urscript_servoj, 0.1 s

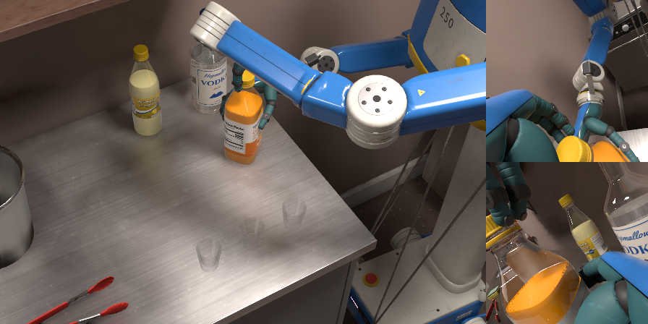R joints -29 0 -2 123 34 -20 47, 470 -197 109, 71 66 -26, 68 -73 0, 67, tips 15 7 125, 21 88 125, 4 89 125. L joints 83 5 -61 57 110 -86 -76, 470 -193 234, 0 0 -100, 78 63 0, 48, tips 14 -15 124, 22 -77 125, 5 -78 125. Torso joints 772. Base. Camera 990 839 1303, -29 -58 -76, -90 43 2
servoj([-0.5092, -0.0028, -0.0403, 2.1472, 0.5962, -0.3554, 0.8177]) # right
rq_move(78) # right
set_thumb([0.015, 0.007, 0.125]) # right
set_index([0.021, 0.088, 0.125]) # right
set_middle([0.004, 0.089, 0.125]) # right
servoj([1.4435, 0.0913, -1.0642, 1.0031, 1.9167, -1.5036, -1.3194]) # left
rq_move(128) # left
set_thumb([0.014, -0.015, 0.124]) # left
set_index([0.022, -0.077, 0.125]) # left
set_middle([0.005, -0.078, 0.125]) # left
set_torso([0.772])
set_base([0.000, 0.000, 0.0000])

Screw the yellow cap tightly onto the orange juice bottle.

servoj([-0.5081, -0.0022, -0.0396, 2.1473, 0.5964, -0.3572, 0.8180]) # right
rq_move(118) # right
set_thumb([0.017, 0.047, 0.117]) # right
set_index([0.020, 0.061, 0.122]) # right
set_middle([0.004, 0.073, 0.123]) # right
servoj([1.3811, 0.2434, -1.0933, 1.3085, 1.7785, -1.2189, -0.7937]) # left
rq_move(118) # left
set_thumb([0.015, -0.013, 0.124]) # left
set_index([0.021, -0.081, 0.125]) # left
set_middle([0.004, -0.080, 0.125]) # left
set_base([0.000, 0.000, -0.0001])
